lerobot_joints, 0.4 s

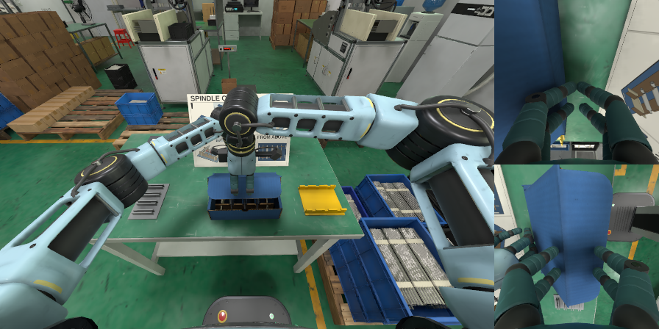R joints 102 17 -92 100 -82 89 82, 414 13 180, 6 1 -100, -100 -2 -6, 49, tips 19 -33 131, 19 33 131, -19 33 131, -19 -33 131. L joints 75 13 -76 63 -98 82 48, 564 9 70, 0 -26 -97, 100 2 0, 0, tips 18 7 132, 19 -7 130, -19 -11 131, -19 12 131. Torso joints 652. Base. Head 0 47. Camera 134 0 551, 68 0 -73, 0 -100 0
{"right_j1.pos": 102.1, "right_j2.pos": 16.7, "right_j3.pos": -91.5, "right_j4.pos": 100.4, "right_j5.pos": -82.0, "right_j6.pos": 89.1, "right_j7.pos": 82.3, "right_grip.pos": 44, "right_thumb_x.pos": 18.5, "right_thumb_y.pos": -32.8, "right_thumb_z.pos": 130.6, "right_index_x.pos": 18.6, "right_index_y.pos": 32.5, "right_index_z.pos": 130.9, "right_middle_x.pos": -18.6, "right_middle_y.pos": 32.8, "right_middle_z.pos": 130.8, "right_ring_x.pos": -18.6, "right_ring_y.pos": -32.6, "right_ring_z.pos": 130.9, "left_j1.pos": 75.4, "left_j2.pos": 13.2, "left_j3.pos": -75.9, "left_j4.pos": 63.1, "left_j5.pos": -97.7, "left_j6.pos": 81.7, "left_j7.pos": 48.4, "left_grip.pos": 0, "left_thumb_x.pos": 18.4, "left_thumb_y.pos": 7.3, "left_thumb_z.pos": 131.6, "left_index_x.pos": 18.6, "left_index_y.pos": -7.4, "left_index_z.pos": 130.1, "left_middle_x.pos": -18.6, "left_middle_y.pos": -11.4, "left_middle_z.pos": 131.2, "left_ring_x.pos": -18.6, "left_ring_y.pos": 11.6, "left_ring_z.pos": 131.0, "t1.pos": 651.7, "forward.pos": 0.0, "left.pos": 0.0, "turn_left.pos": 0.0, "pan.pos": -0.1, "tilt.pos": 46.9}

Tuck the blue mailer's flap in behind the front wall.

{"right_j1.pos": 103.7, "right_j2.pos": 17.9, "right_j3.pos": -94.2, "right_j4.pos": 109.8, "right_j5.pos": -90.6, "right_j6.pos": 85.5, "right_j7.pos": 90.7, "right_grip.pos": 45, "right_thumb_x.pos": 18.5, "right_thumb_y.pos": -32.5, "right_thumb_z.pos": 130.6, "right_index_x.pos": 18.6, "right_index_y.pos": 33.5, "right_index_z.pos": 130.9, "right_middle_x.pos": -18.6, "right_middle_y.pos": 32.6, "right_middle_z.pos": 130.8, "right_ring_x.pos": -18.6, "right_ring_y.pos": -32.5, "right_ring_z.pos": 130.9, "left_j1.pos": 75.3, "left_j2.pos": 13.5, "left_j3.pos": -75.9, "left_j4.pos": 63.7, "left_j5.pos": -97.8, "left_j6.pos": 81.4, "left_j7.pos": 48.7, "left_grip.pos": 0, "left_thumb_x.pos": 18.4, "left_thumb_y.pos": 3.9, "left_thumb_z.pos": 131.5, "left_index_x.pos": 18.6, "left_index_y.pos": -4.0, "left_index_z.pos": 130.7, "left_middle_x.pos": -18.6, "left_middle_y.pos": -5.0, "left_middle_z.pos": 131.2, "left_ring_x.pos": -18.6, "left_ring_y.pos": 5.2, "left_ring_z.pos": 131.0, "t1.pos": 651.5, "forward.pos": -0.2, "left.pos": 0.0, "turn_left.pos": 0.0, "pan.pos": -0.1, "tilt.pos": 47.0}
